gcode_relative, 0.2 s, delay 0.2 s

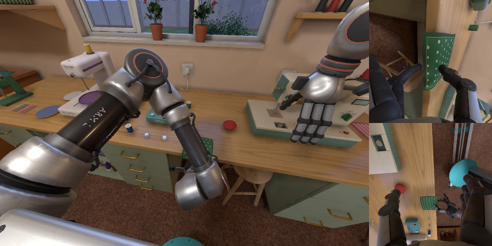R 477 -262 456, 0 0 -100, -100 0 0, 126, tips 0 -75 145, 23 74 146, 0 74 147, -23 74 147. L 446 19 202, 82 -1 -58, 58 0 82, 34, tips 0 26 145, 23 -103 129, 0 -25 146, -23 -103 129. Base. Camera 132 16 712, 72 13 -68, 18 -98 0

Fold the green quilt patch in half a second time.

T2 G91 G1 X1.8 Y-0.1 Z-0.6 A0.0 B0.0 C0.0 S34.0
